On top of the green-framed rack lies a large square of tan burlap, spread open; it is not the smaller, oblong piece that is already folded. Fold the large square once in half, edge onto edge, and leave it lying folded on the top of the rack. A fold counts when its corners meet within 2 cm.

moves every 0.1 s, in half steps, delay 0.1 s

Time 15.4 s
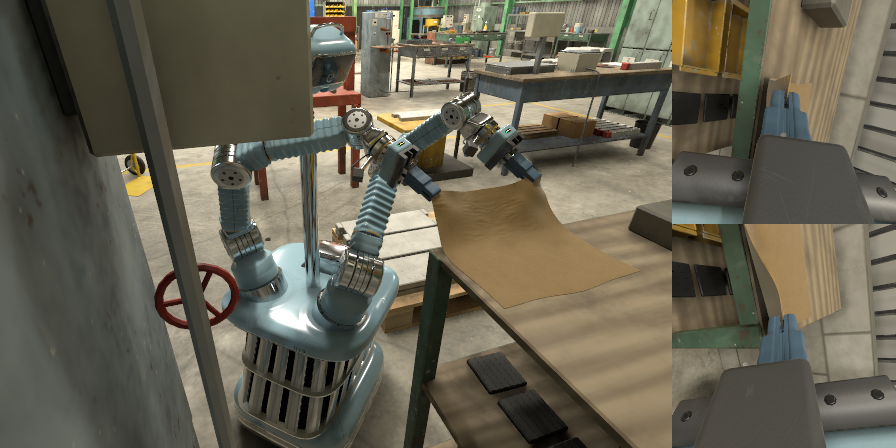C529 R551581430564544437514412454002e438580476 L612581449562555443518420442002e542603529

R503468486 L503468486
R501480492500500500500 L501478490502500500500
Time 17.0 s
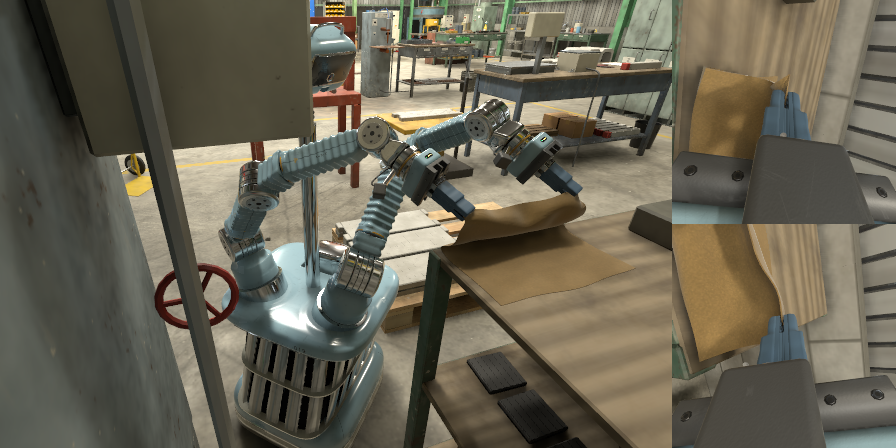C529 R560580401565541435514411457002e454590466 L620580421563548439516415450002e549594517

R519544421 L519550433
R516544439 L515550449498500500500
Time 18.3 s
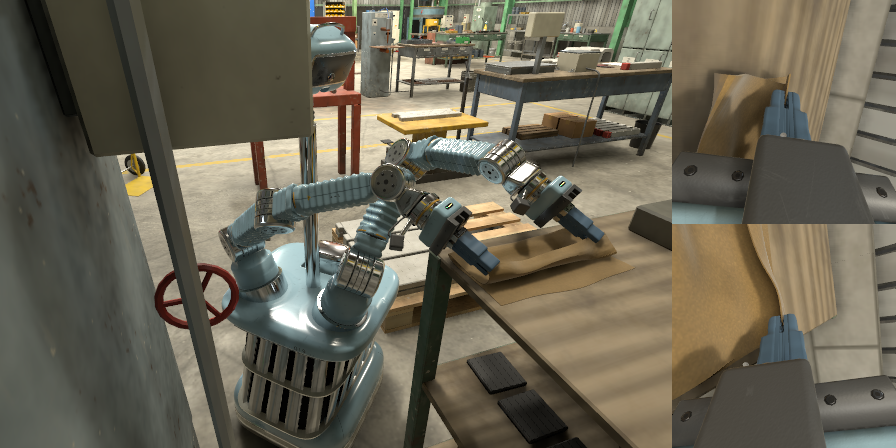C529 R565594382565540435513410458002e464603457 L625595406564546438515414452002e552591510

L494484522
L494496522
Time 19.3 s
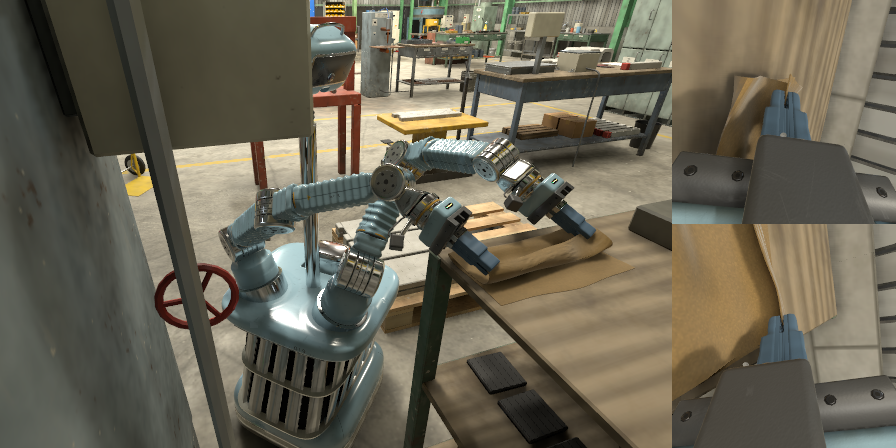C529 R565594382565540435513410458002e464603457 L624596410564546438515414452002e551593514

R490450535 L494452522
R487444543 L490446527
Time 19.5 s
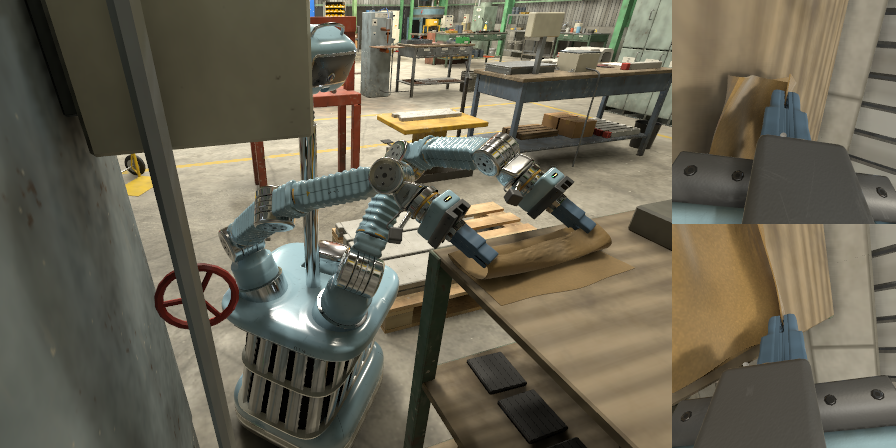C529 R564591385565540435513410458002e464602458 L623592411564546438515414452002e551593514

R484442553 L489442537
R480446562 L487444545
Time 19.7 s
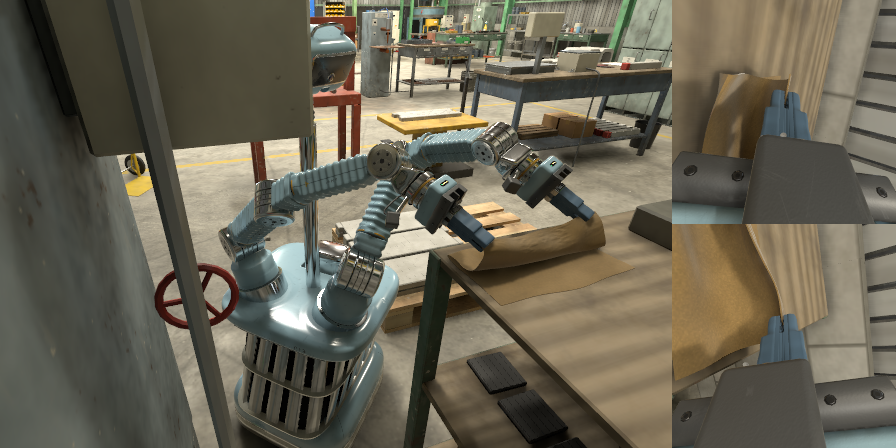C529 R563585389565540435513410458002e463599461 L622587414564546438515414452002e551593515

R479452570 L484448555
R477462574e457462519 L482456561
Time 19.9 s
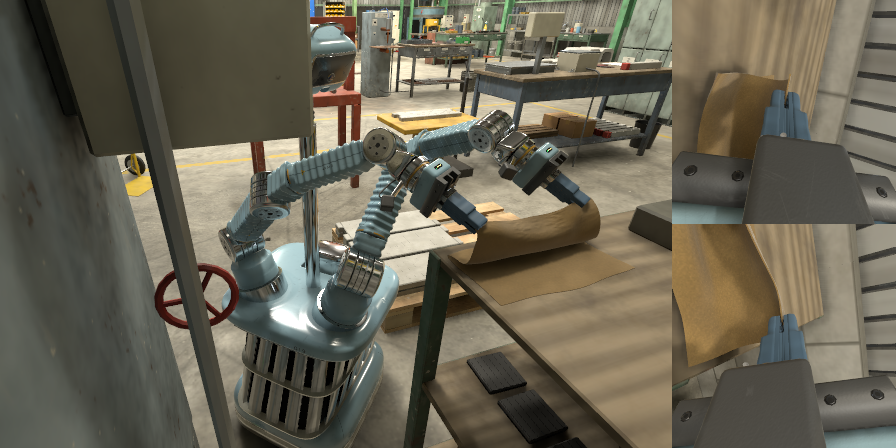C529 R561580396565539435513410458002e461596463 L621582419564546438515414452002e550594516

R475472578e453464519 L480468565e492522531
R475480580 L481476567
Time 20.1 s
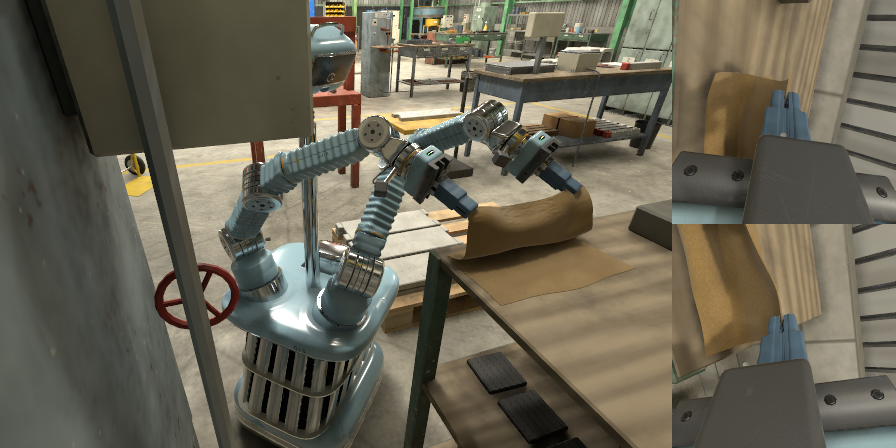C529 R559576403565539435513410458002e456591465 L619578425564545438515413452002e548595518

R477488572 L482484561
R482492559 L483488549
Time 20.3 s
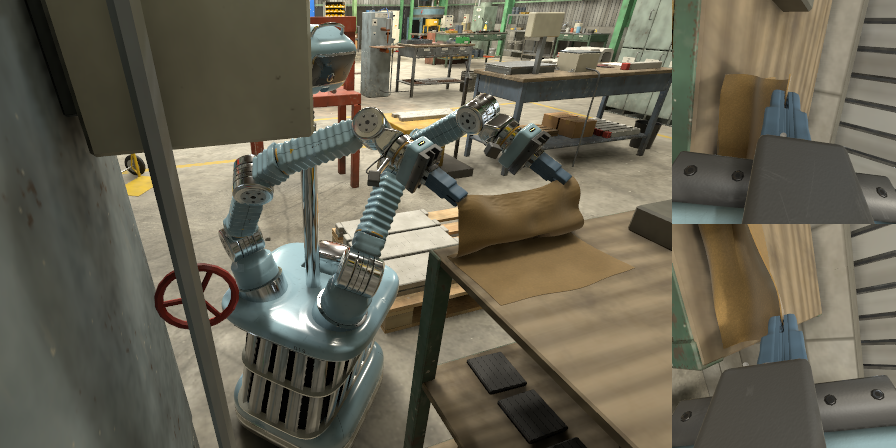C529 R557575411565539435513410458002e451588468 L617576432564545438515413452002e548597522

R487496543 L487492537
R490498531 L492494527
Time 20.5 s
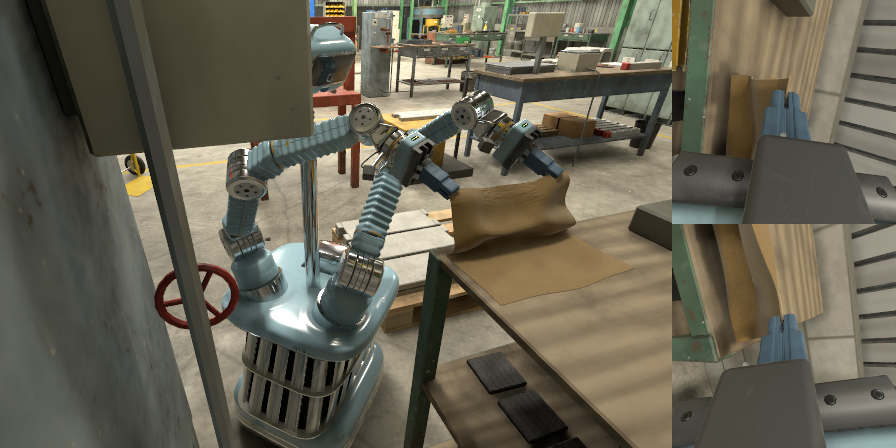C529 R555574417565539435513410458002e447585470 L616575437564545438515413452002e546599524

R493498515
L498498504
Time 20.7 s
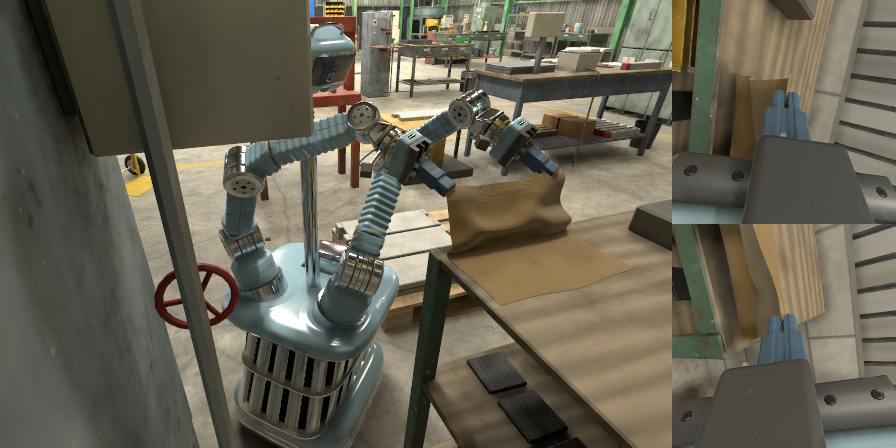C529 R555575419565540435513410458002e445583472 L615575439564546438515414452002e545600526

R498498500 L498498500
hold
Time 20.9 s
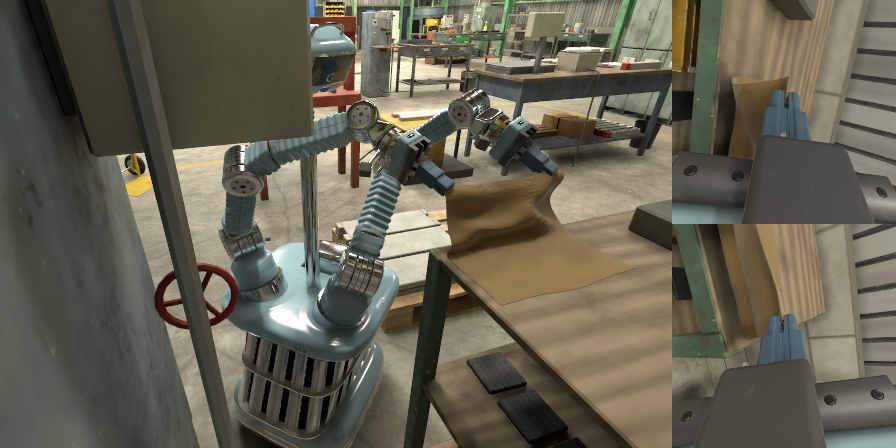C529 R554574419565540435513410458002e445583472 L615575439564546438515414452002e545600526

hold
hold
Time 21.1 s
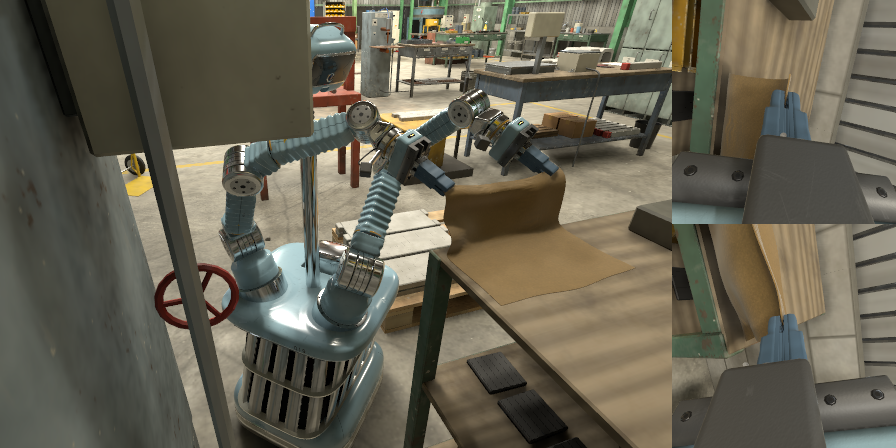C529 R554574420565540435513410458002e445583472 L615575439564546438515414452002e545600526

hold
hold
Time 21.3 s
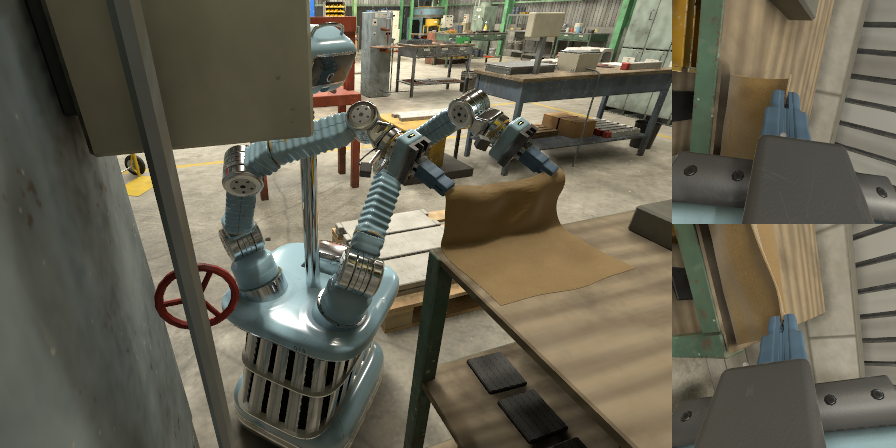C529 R554574420565540435513410458002e445583472 L615575439564546438515414452002e545600526

hold
hold
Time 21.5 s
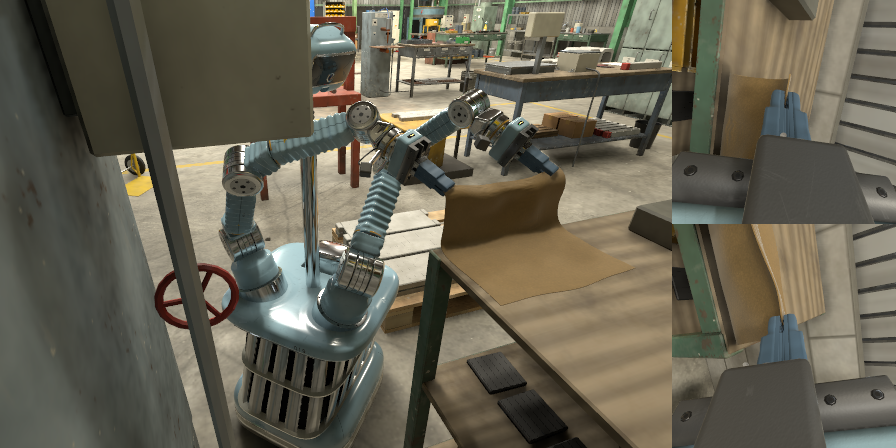C529 R554574419565540435513410458002e445583472 L615575439564546438515414452002e545600526

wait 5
R503502488 L501504490
R510510471 L506514476
R515516453 L511522459
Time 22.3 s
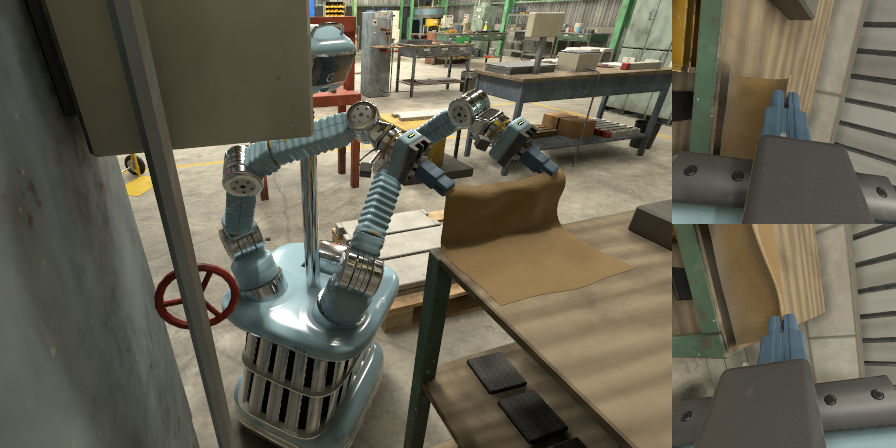C529 R555575419565540435513410458002e445583472 L615575439564546438515413452002e545600526

R518518443 L515526449
R521516432 L516526441
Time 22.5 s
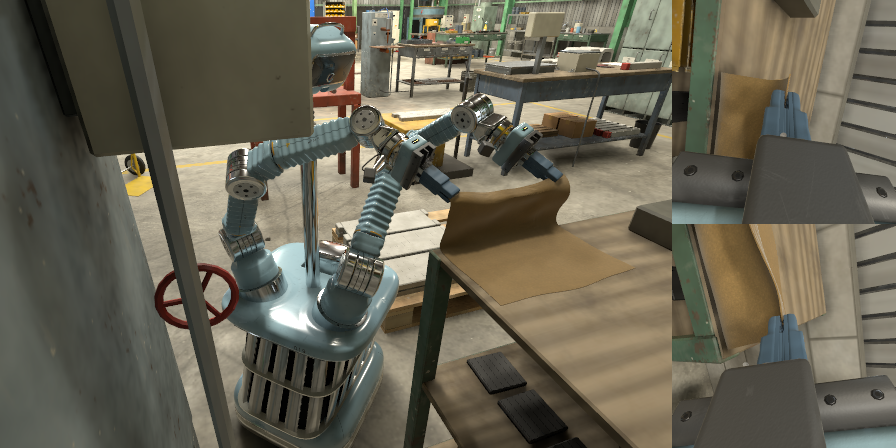C529 R556577414565540435513410458002e447585470 L617578435564546438515414452002e546599525

R523518428 L518528435e522486472
R521522430 L518530435
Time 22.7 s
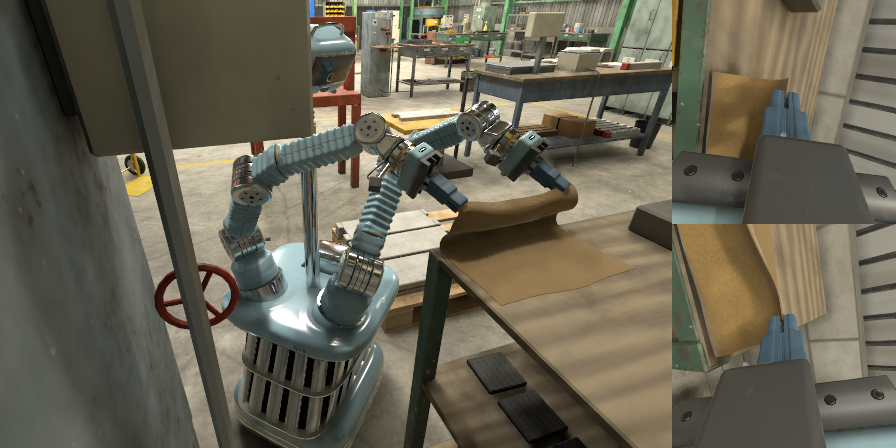C529 R559579407565540435513410458002e451588467 L619581429564546438515414452002e547598522

R519530433 L518534437
R518540435 L516540443
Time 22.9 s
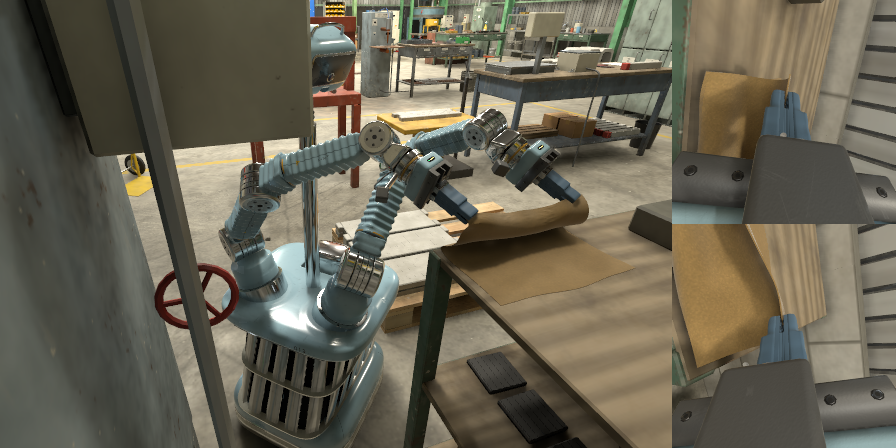C529 R561581400565540435513410458002e456592464 L621584422564546438515414452002e550596519

R516544441 L514544447
R515542451 L513538453
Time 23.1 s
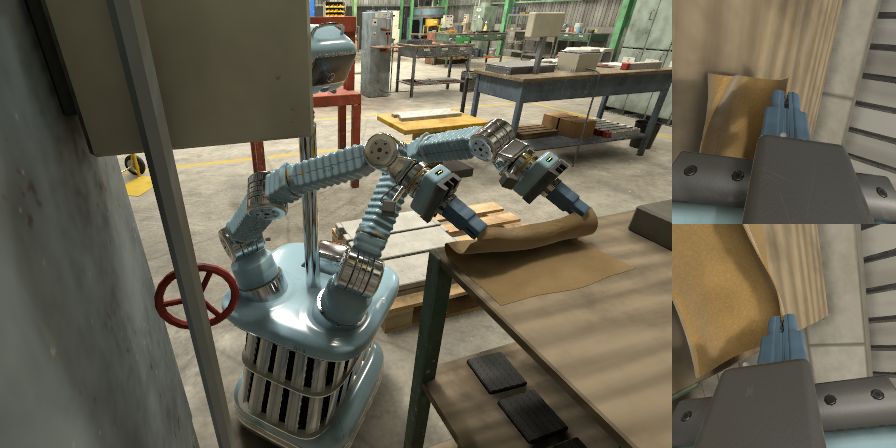C529 R563585393565540435513410458002e460596462 L623589416564546438515414452002e551594516

R511536461 L511528459
R506524472 L508514469
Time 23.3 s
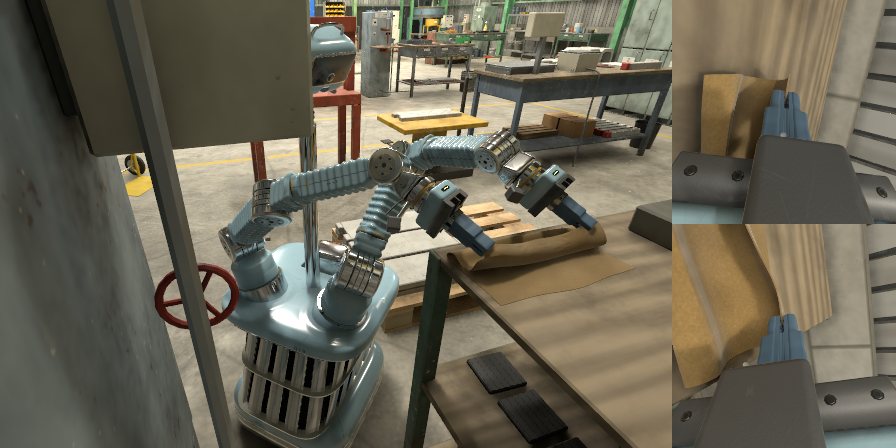C529 R565590387565540435513410458002e463600460 L624593410564546438515414452002e551593513

R503514480 L504508478
R501506490 L501500490
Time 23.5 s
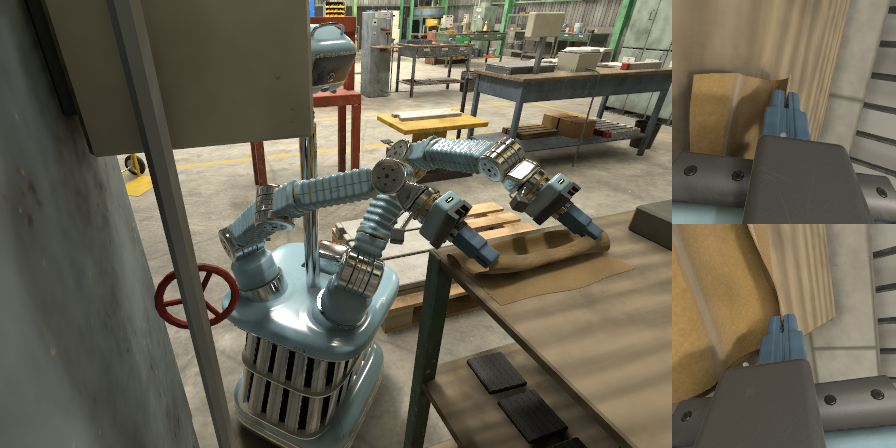C529 R566593384565540435513410458002e464602458 L625596407564546438515414452002e552591511

hold
hold
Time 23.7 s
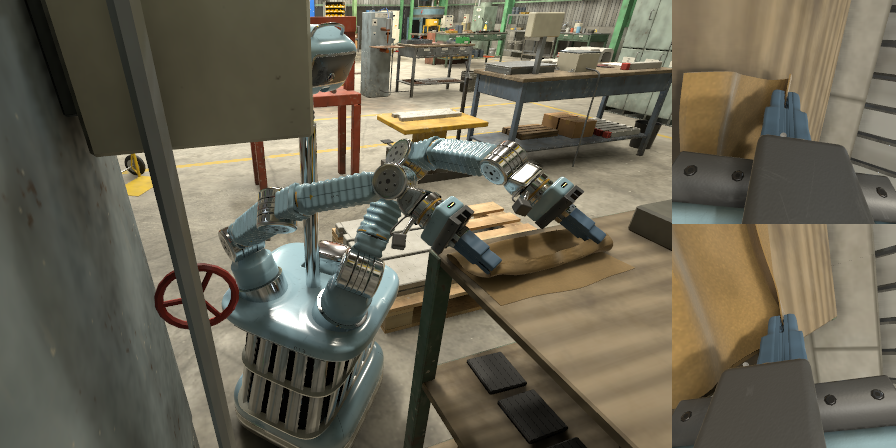C529 R566594383565540435513410458002e465603458 L626596405564546438515414452002e552591510

hold
hold
R496498496
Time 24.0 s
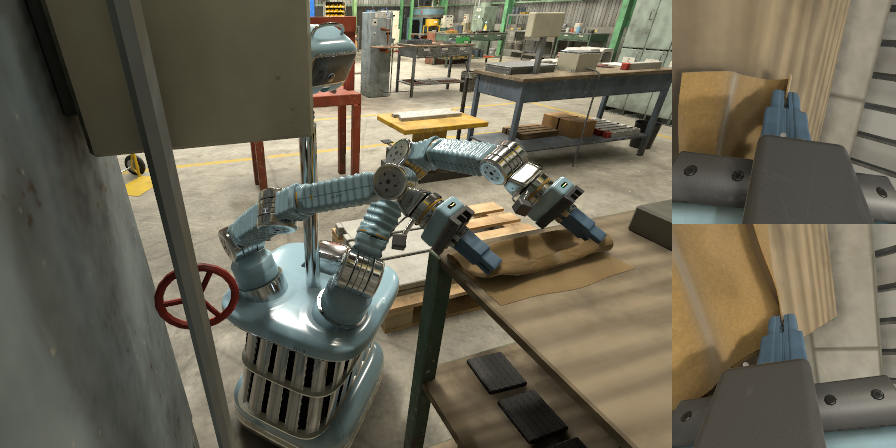C529 R566594383565540435513410458002e465604458 L626596405564546438515414452002e552591510

R495498492
R495498490
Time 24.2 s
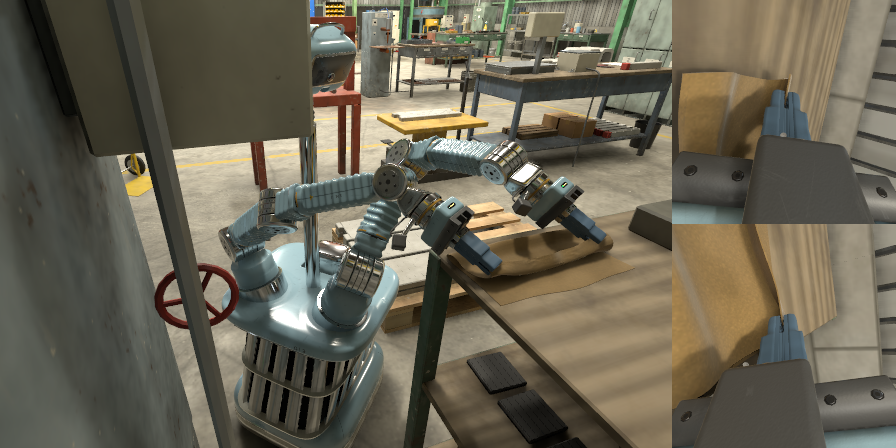C529 R566594382565540435513410458002e465604458 L626596405564546438515414452002e552591510

R498496494
hold
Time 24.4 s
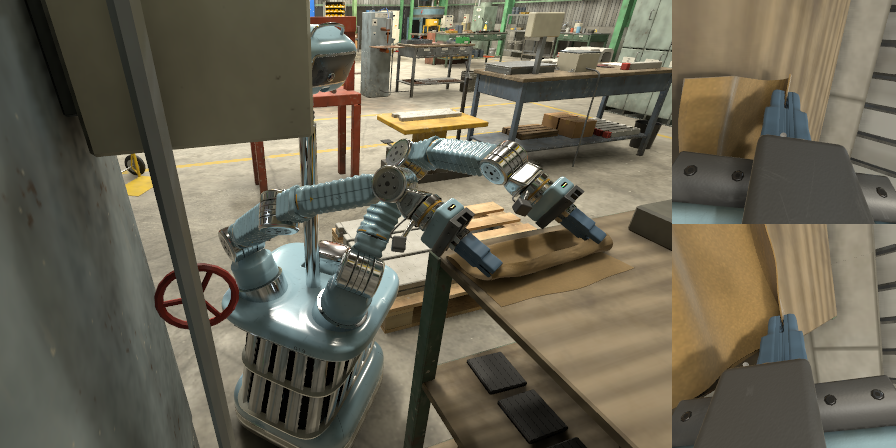C529 R566594381565540435513410458002e466604458 L626596405564546438515414452002e552591510

hold
hold
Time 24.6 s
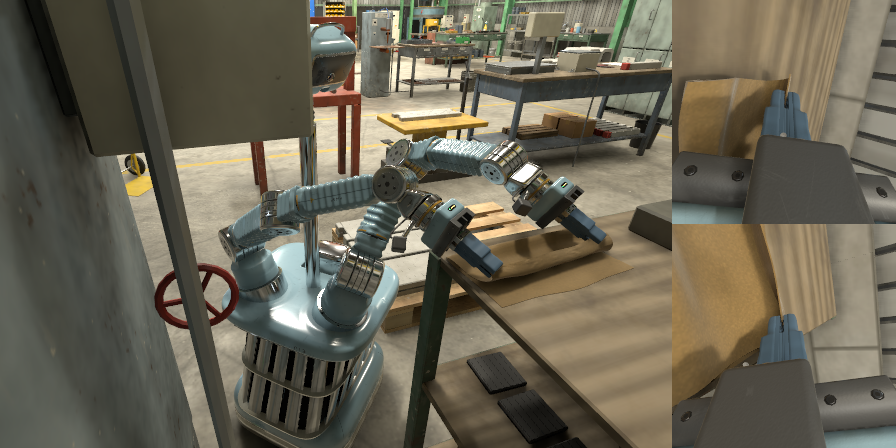C529 R566594381565540435513410458002e467605458 L626596405564546438515414452002e552591510

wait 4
R498498502500500500510 L500498502500500498510
hold
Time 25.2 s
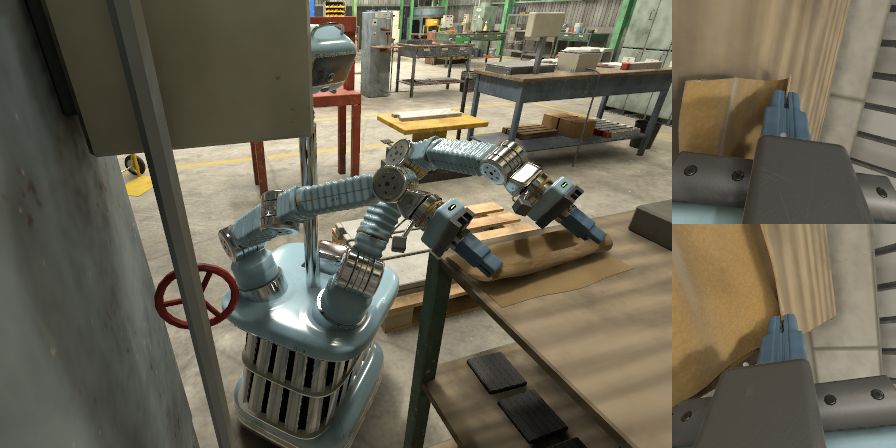C529 R566594381565540435513410458002e467605458 L626596405564546438515414452002e552591510

hold
L498496500
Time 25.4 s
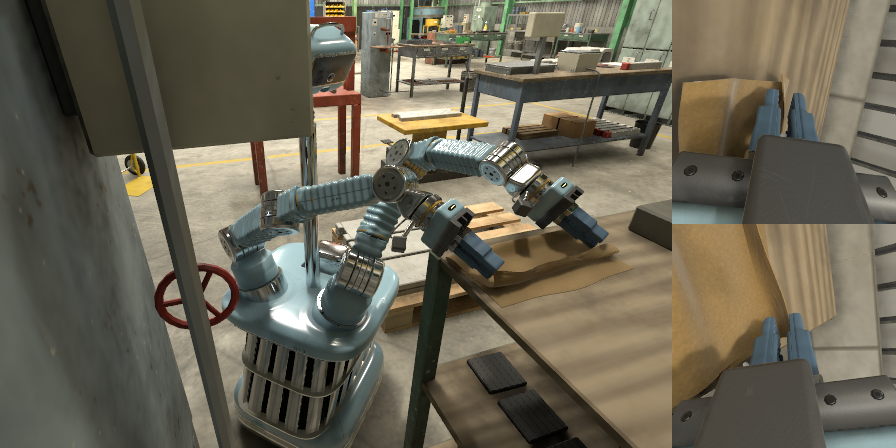C529 R566594381565540435513410458012e467605458 L626596405564545438514413452012e552591510

R500490498496500500512 L500490494498500500512
R503480488490500499500 L505480480
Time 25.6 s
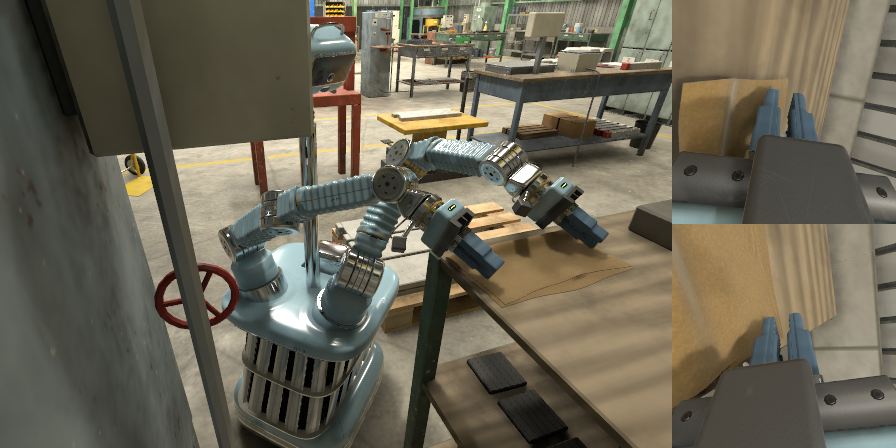C529 R566594381565540435513410458012e467605458 L626596405564545438515413452012e552591510

R505472480486500497512 L508476469500500500512
R506472476486500495500 L510480463e521490462
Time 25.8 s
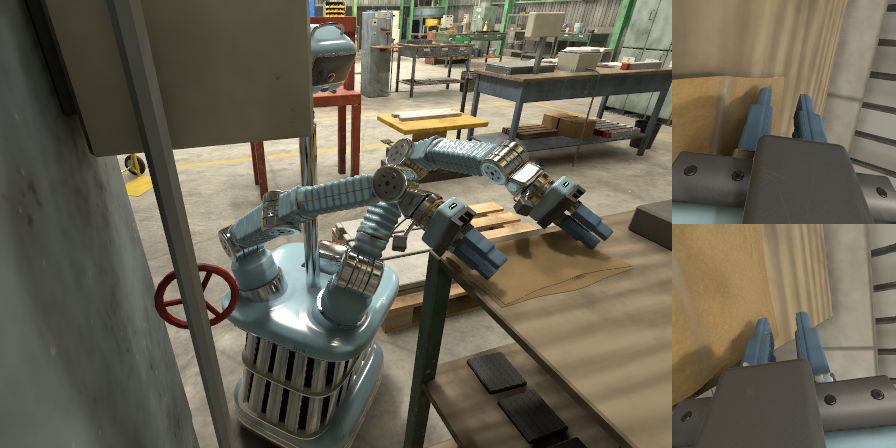C529 R566593380565538434513409461024e468606458 L626595403564545437515413453024e553590508

R503468484486500495500 L506476472e518494469
R498464496486502495500 L499464488
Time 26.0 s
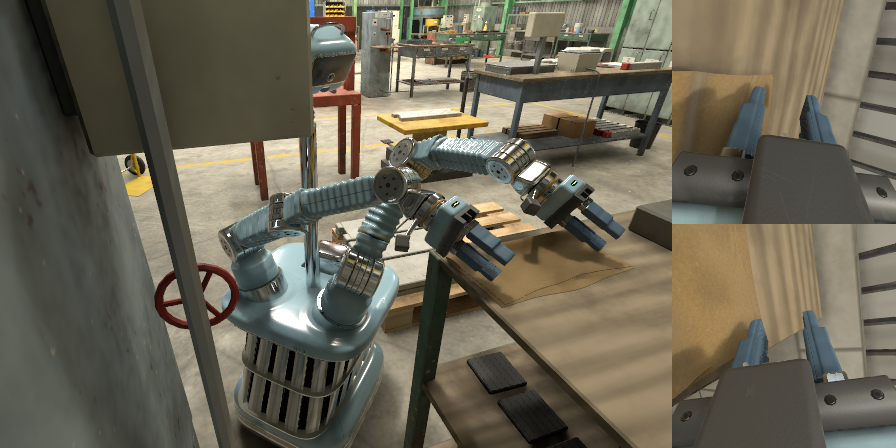C529 R567590377565533432511407465036e472608460 L627593399564545438515413452036e555589504

R483452515486502495500 L485448509
R468446534488500495500 L470442530
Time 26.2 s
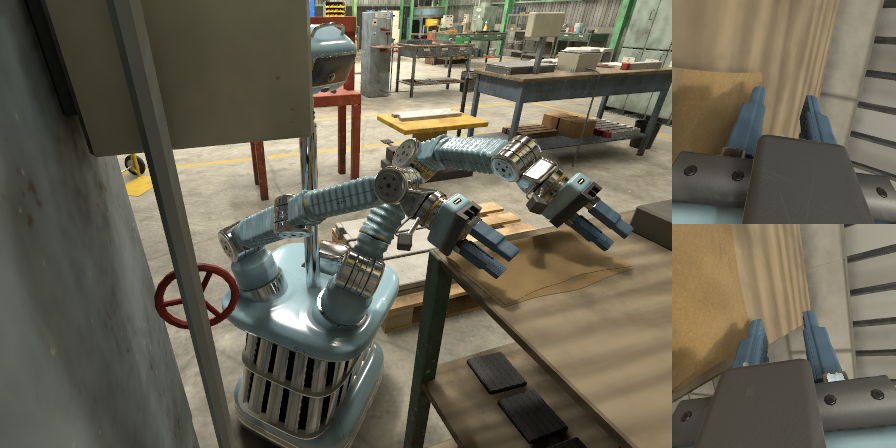C529 R567587376566529430510405470036e473608460 L628590398564545438515413452036e556588502

R456448553492500497500e403436495 L459442549
R448456566 L452448563
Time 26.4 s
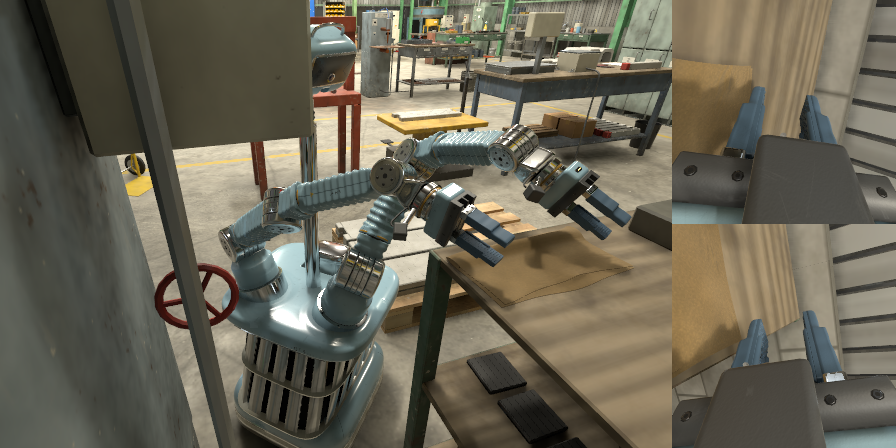C529 R565582379566525429508404474036e465602459 L625584400564545438515413452036e554588503

R445462576 L447456572
R443470578 L445464578e477522552
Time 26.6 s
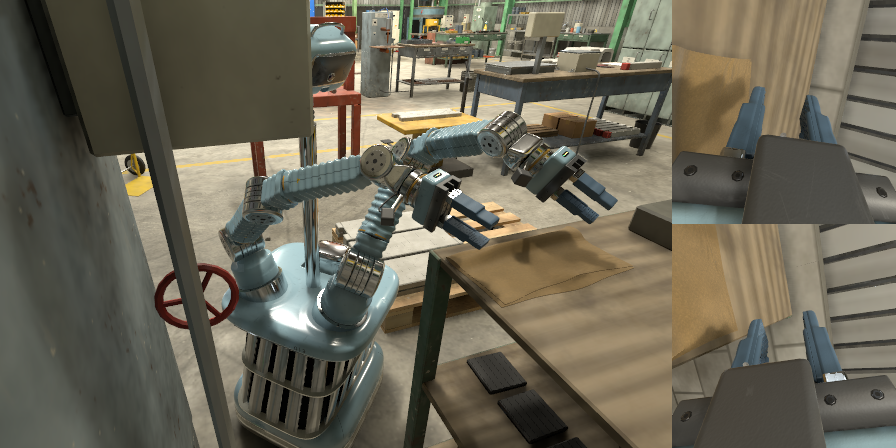C529 R560577385566523428507403476036e455595460 L620579406564545438514413452036e552589507

R443476582 L445470582
R444482584 L445478582
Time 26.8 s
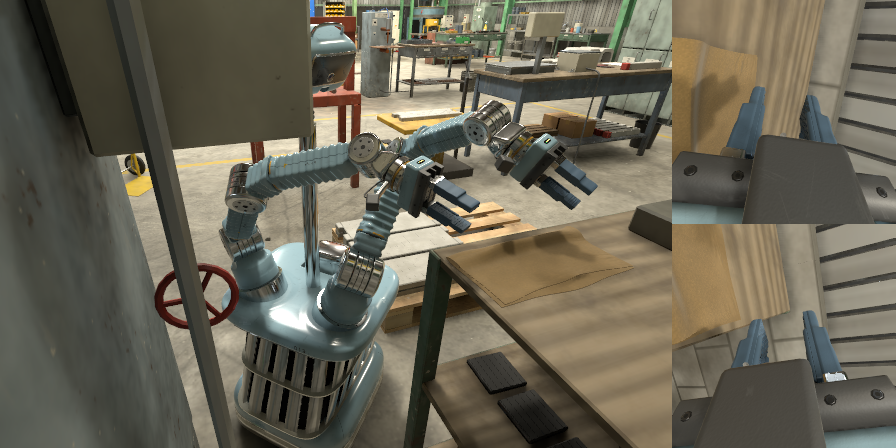C529 R554574393566523428507403476036e446589463 L615575414564545438514413453036e549591513

R447486578 L447484576
R456490565e444474538 L454488565
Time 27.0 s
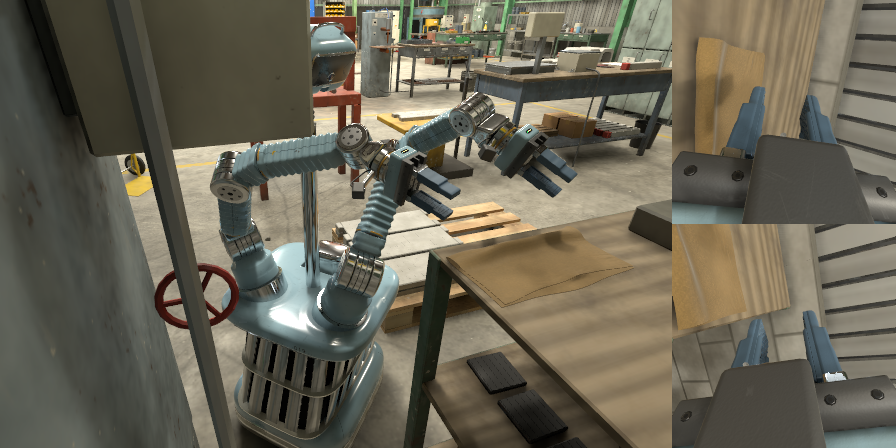C529 R548572401566523428507403476036e438584468 L609573422564545438514413452036e546593518

R467494550 L466492552
R477496538 L477494538
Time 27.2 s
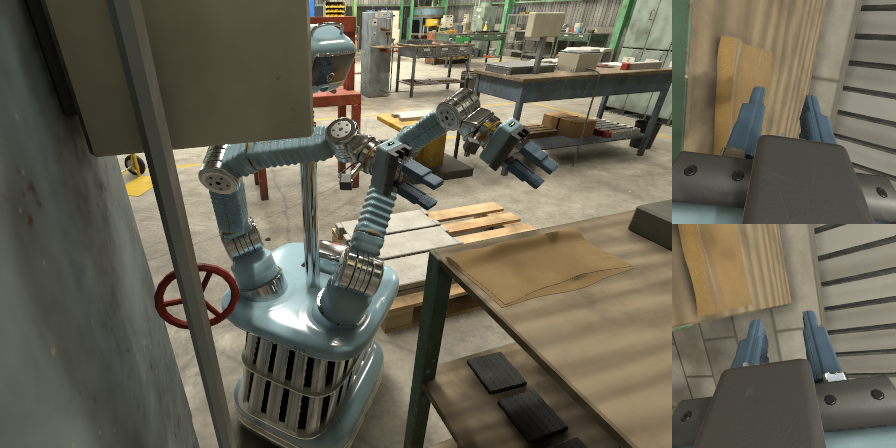C529 R543571408566523428507403476036e431580473 L605572429564545438514413453036e543596523

R484496523 L486496523
R493498511 L493496511
